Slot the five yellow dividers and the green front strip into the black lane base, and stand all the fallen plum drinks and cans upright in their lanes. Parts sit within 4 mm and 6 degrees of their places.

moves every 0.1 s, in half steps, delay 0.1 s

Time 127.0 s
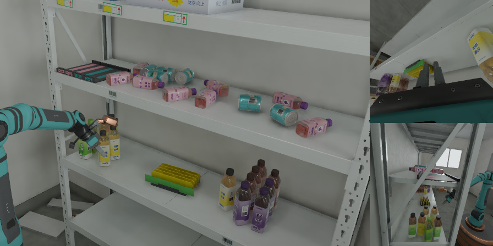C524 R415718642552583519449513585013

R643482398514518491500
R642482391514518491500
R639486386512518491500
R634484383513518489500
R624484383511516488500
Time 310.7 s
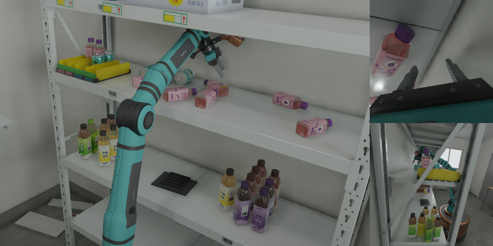C524 R556614668555583509508484598071

R625526395515526532500
R619524392517526533500
R615522391521524532500
R614516389524524530500
R616502387527522527500
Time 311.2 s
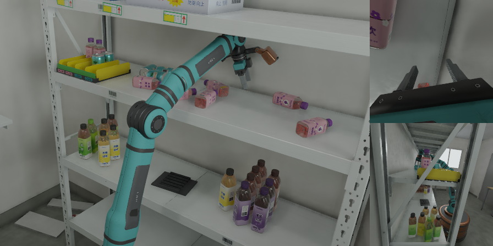C524 R583620646535593512530477592071

R615490385529522525500
R613482384530520521500
R607478385531520517500
R601478384532520514500
R599480381531520509500
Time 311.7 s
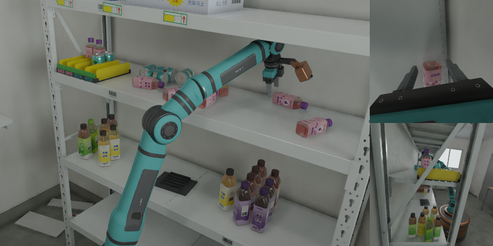C524 R607618623522593528549464580071

R602480380532518505500
R596476385530516503500
R585474399529514500500
R566472421523512497500
R545468440519510496500
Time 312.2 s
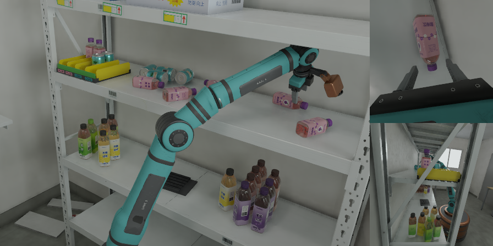C524 R628614599522586546559451564071

R525474461513506495500
R512482476
R502490490
hold
hold
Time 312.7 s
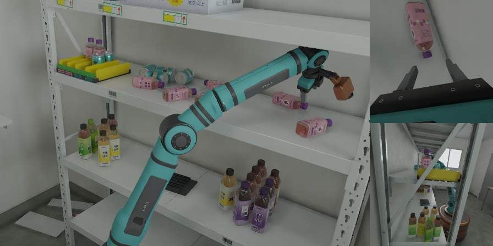C524 R632610593526582551560445558071

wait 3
R492496500
hold
R492496500
hold
hold
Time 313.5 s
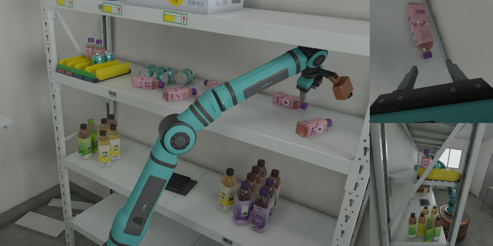C524 R632610593526582551560445558071

R497510505495502503480
R497524514488502507500
R499536522483500510500
R500542527481500512500
R500544527480500514500
R499546522482500514500
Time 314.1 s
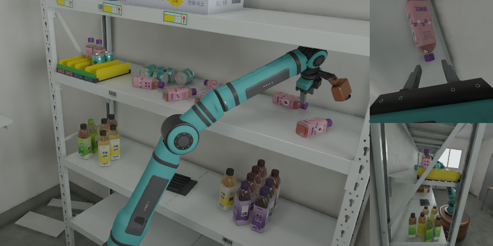C524 R632615596522587544563452562051

R501544521485500511500
R500540518488500509500
R501532515490500506500
R502526511
hold
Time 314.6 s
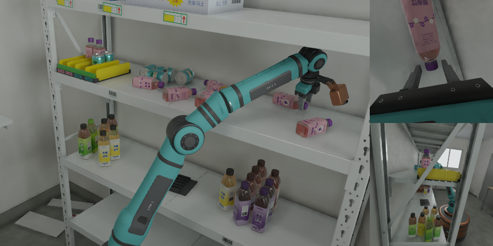C524 R633625601515593535567465566051

hold
R496498499
hold
hold
R497498497500500500460
R497498497500500500460
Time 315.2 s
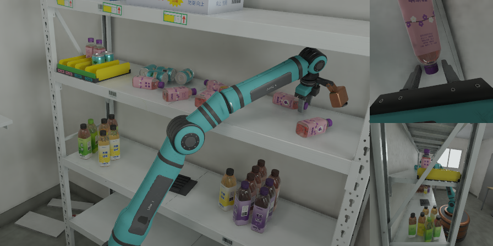C524 R633627602514593534567466566051

R497496497500500500460
R496496499500500500470
hold
hold
R496490499
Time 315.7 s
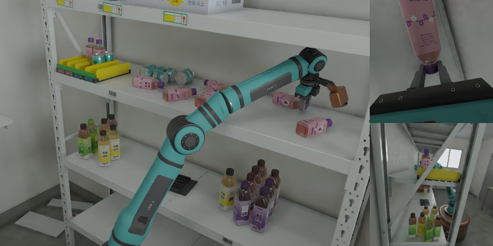C524 R633627602514593533567466566030

R496480499
R491466504501498496500
R482452514502494490500
R475444529504490482500
R471442538506488481500
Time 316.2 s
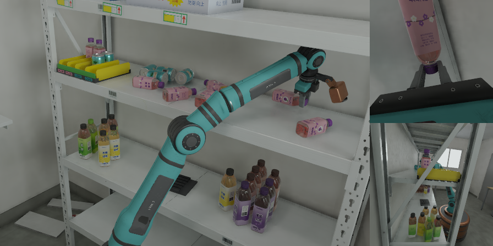C524 R632622603517593534564464568030

R475454535506490483500
R484472523
hold
R496492501502498499500
hold
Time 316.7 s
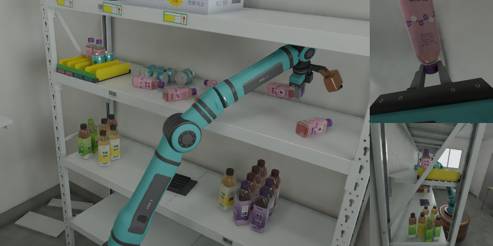C524 R629616609523590537557457570030

hold
hold
R487488511501496496500
R477480530503492488500
R462472557505484481500
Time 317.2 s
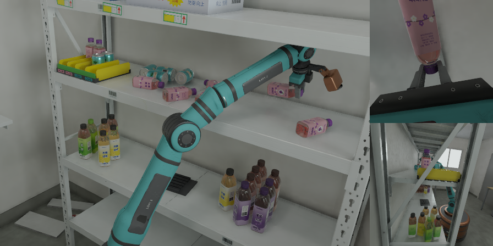C524 R629615610524590537555456571030

R447470578505478477500
R428478598505474477500
R408486612507470479500
R392492619508470481500
R382494620511470486500
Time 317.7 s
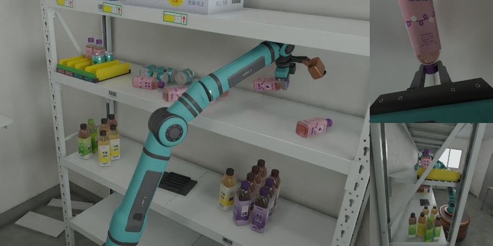C524 R616612628532584544534446577030

R373490614514470491500
R366484611518472494500
R358478607520474494500
R354474606522474495500
R351472603521474497500
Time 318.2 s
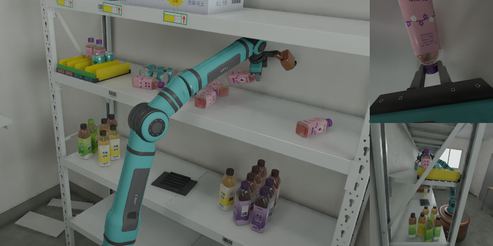C524 R589610652528576558514437576030

R351468601523474497500
R347462592523474497500
R345458583523474497500
R348458574521474499500
R355462567520474501500
